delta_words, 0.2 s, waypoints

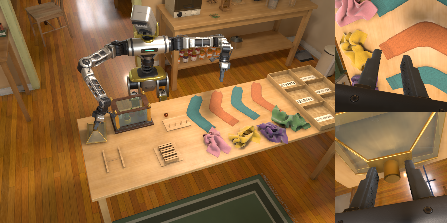R -439 1371 1277, -40 91 -8, 18 -1 -98, 40. L 387 1131 1494, -3 95 -30, 5 30 95, 30. Base. Camera 1449, 2 69 72, 100 -3 0

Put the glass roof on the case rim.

R right 0 L right 0 tipaway 0
